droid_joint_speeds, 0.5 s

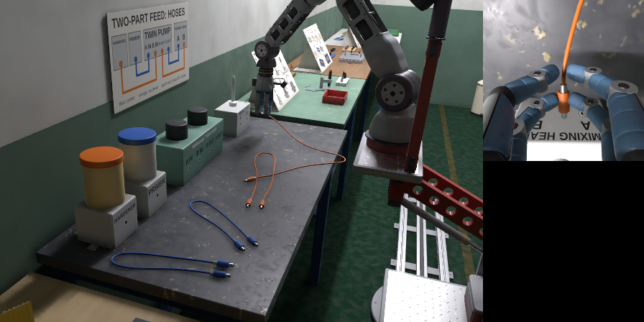R joints 17 33 108 1 39 -110, 781 -152 103, 0 1 -100, -5 100 1, 7, tips 18 -11 146, 18 11 146, -18 13 147, -18 -13 147. Torso joints 430. Base. Camera 280 1584 654, 29 -87 -39, -94 -33 4

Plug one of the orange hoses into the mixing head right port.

[0.07, 0.19, -0.17, -0.04, 0.07, 0.03, 0.95, 0.000, 0.000, 0.000, 0.000, 0.000, 0.000, 0.000, 0.000, 0.000, 0.000, 0.002, -0.002, 0.000, 0.000, 0.000, 0.000]
